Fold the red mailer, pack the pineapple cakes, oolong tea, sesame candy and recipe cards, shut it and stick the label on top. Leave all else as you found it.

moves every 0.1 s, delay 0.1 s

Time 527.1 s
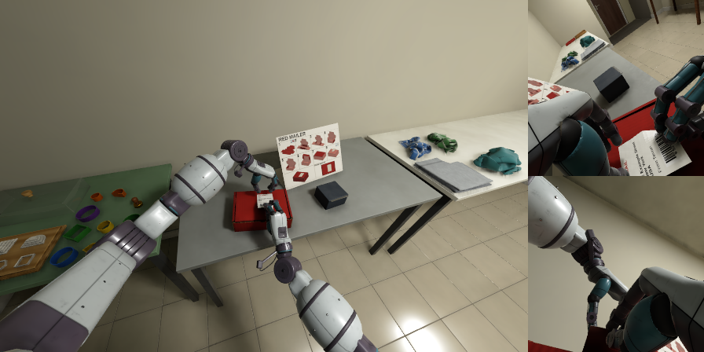C542 R505654372469526592514406531000t522549653i530564654m506566654e589658226 L501651396501600500402500478035t521470653i530415654m506414655e407616308 E500542

R500503499499500500500 L500505495
R500502499
hold
hold
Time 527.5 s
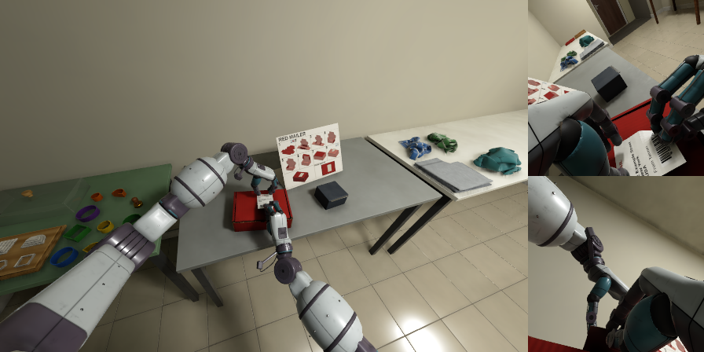C542 R505655372469527591514406532000t522549653i530564654m506566654e588658225 L501653394501600500402500478035t521470653i530415654m506414655e406617307 E500542

hold
L500501499
L500506498
L500512497
L500515498
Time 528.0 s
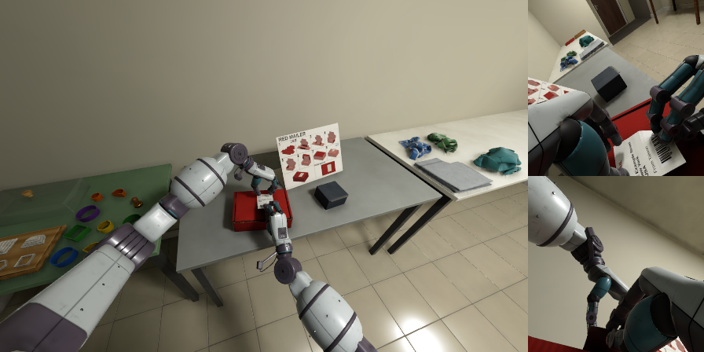C542 R505655372469527591514406532000t522549653i530564654m506566654e588658225 L501654394501600500402500478035t521470653i530415654m506414655e406618306 E500542

L500514499
L500513500
L500512500
L499513500m500499500
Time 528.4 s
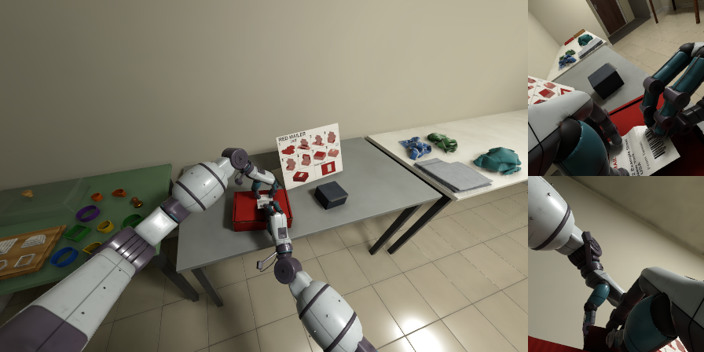C542 R505655372469527591514406532000t522549653i530564654m506566654e588658226 L501659394501600500402501478035t522470653i530415654m506415654e406619305 E500542

L499511500500500500500
L499509500i500499500
L499508500t500496500i500501500m500501500
L499507500t500493499i500503500m500502500
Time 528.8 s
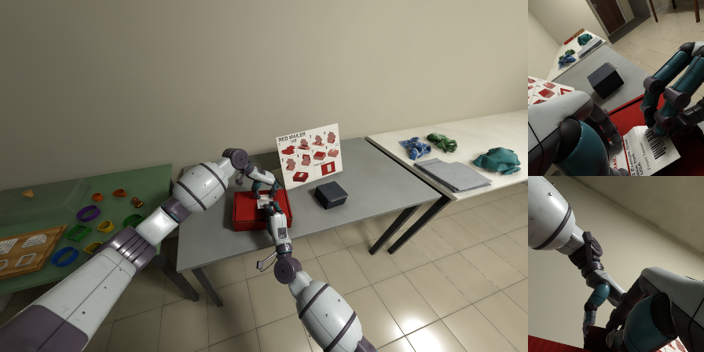C542 R505656372469527591514406532000t522549653i530565654m506566654e588658226 L501659394500600500402500478035t522470653i530415654m506415654e407619306 E500542

L499506500t500491499i500505500
L499505500
Lt500495499i500504499
Lt501500500i500502499m500499500
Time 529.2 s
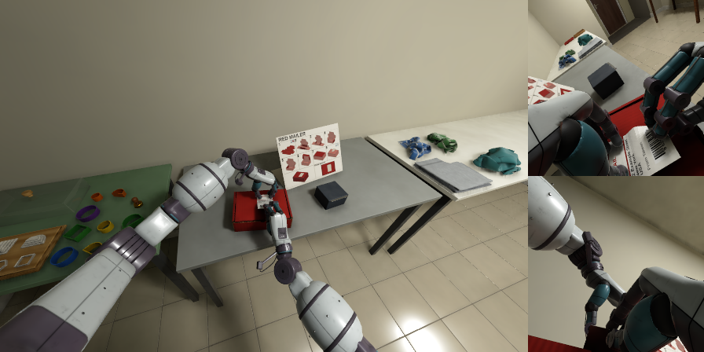C542 R505655372469527591514406532000t522549653i530565654m506566654e588658225 L501658394501600500402501478027t522464652i530416654m506417654e406619305 E500542

Lt500502500i499500500
L499505500t500504501i500498501
L499506500t500505501i500498501m500499501
Li500497501
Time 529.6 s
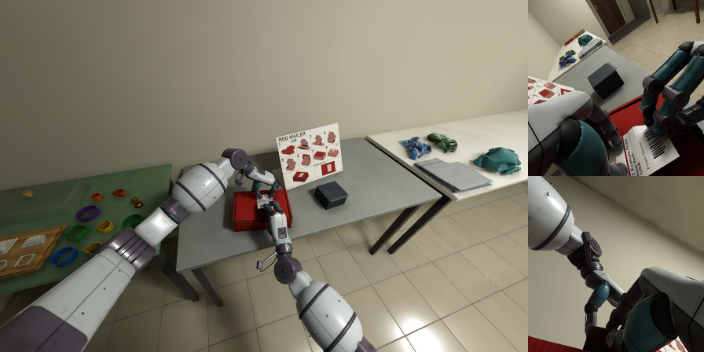C542 R505655372469527591514406532000t522549653i530565654m506566654e588658225 L501659394501600500402501478025t522463652i530419654m506416654e406619305 E500542

L499506500m500498501
Lt500505502
hold
Rt500507498i500496499m500498499
Rt500502499i500499499m500499499 Lt499506501
Rt500499500i500501500m500501500 L499507500i500497500
hold
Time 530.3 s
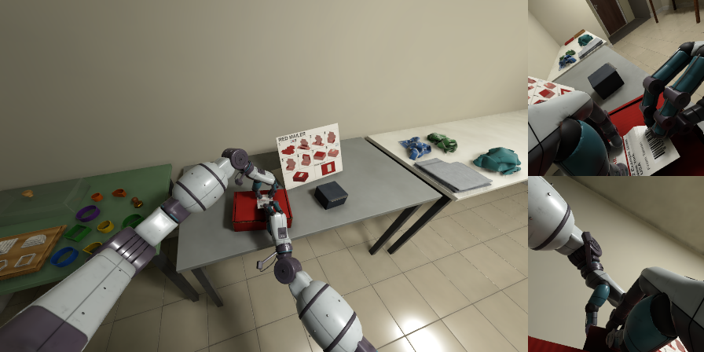C542 R505655372469527591514406532000t522549653i530565654m506566654e588658225 L501659394501600500402501478026t522463652i530418654m506416654e406619305 E500542

Rt500499500i500501500m500501500
Rt500499500i500501500m500502500
Rt500497500i500503500m500503500
Rt500492500i500508500m500507500
